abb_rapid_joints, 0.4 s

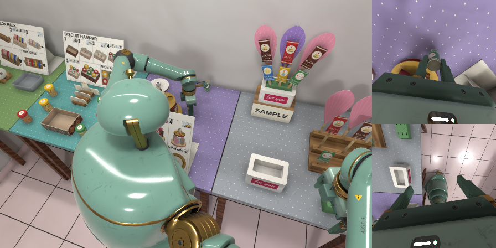R joints 143 69 -110 108 -118 133 -155, 412 -371 378, 0 0 -100, -58 -82 0, 110. L joints 96 65 -109 106 -122 82 -5, 450 354 80, 0 0 -100, -40 -91 0, 29. Torso joints 294. Base. Camera 16 -371 1049, 29 53 -79, 83 -55 -6
T_ROB_R: MoveAbsJ [143.1,69.1,-110.4,108.4,-118.2,133.4,-154.8], vmax, fine, tool0;
T_ROB_R: g_MoveTo 110.0;
T_ROB_L: MoveAbsJ [95.7,65.2,-109.2,106.0,-121.6,81.8,-4.6], vmax, fine, tool0;
T_ROB_L: g_MoveTo 29.4;
Set_torso [294.5];
Set_base [0.0,0.0,0.0];

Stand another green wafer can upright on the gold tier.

T_ROB_R: MoveAbsJ [143.1,69.1,-110.4,108.4,-118.1,133.4,-154.8], vmax, fine, tool0;
T_ROB_L: MoveAbsJ [108.1,75.1,-106.7,111.1,-120.5,98.2,-16.3], vmax, fine, tool0;
T_ROB_L: g_MoveTo 19.6;
Set_base [0.0,-0.2,0.0];
